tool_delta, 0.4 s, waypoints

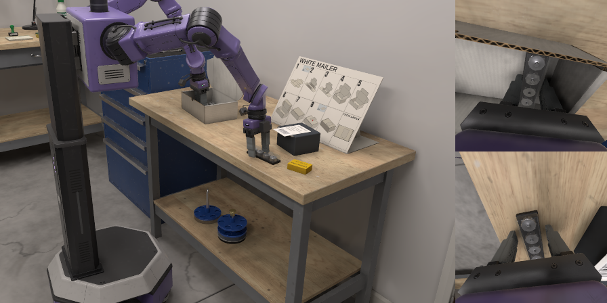R 125 652 1496, 9 99 -11, 75 0 66, 58. L -104 649 2008, 12 99 7, -49 0 87, 37. Base. Camera 670, 1 40 92, 100 -2 0

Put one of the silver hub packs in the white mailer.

R500500500 L500500493500500500515 B500500500
